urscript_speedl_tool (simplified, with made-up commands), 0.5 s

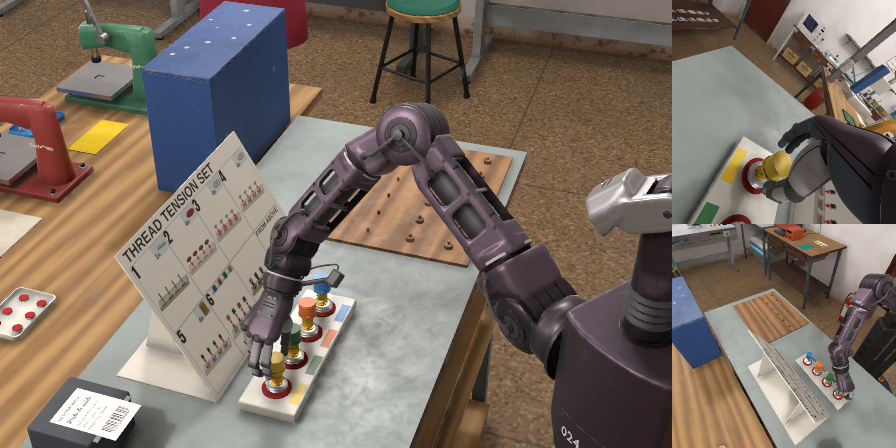R -115 1043 1134, 0 100 0, -49 0 -87, 45, tips 12 10 104, 20 68 105, 5 68 105, -8 34 55, -18 33 50. Base. Camera 1127, -1 57 82, 100 2 0

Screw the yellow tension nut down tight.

speedl(in_tool([0.002, -0.002, 0.000, 0.02, 0.00, -1.88]), a=5)
rq_move(166)
set_thumb([0.000, 0.026, 0.000])
set_index([0.000, -0.024, 0.000])
set_middle([0.000, -0.022, 0.000])
set_ring([0.000, 0.000, 0.000])
set_little([0.000, 0.000, 0.000])
set_base([0.000, 0.000, 0.000])
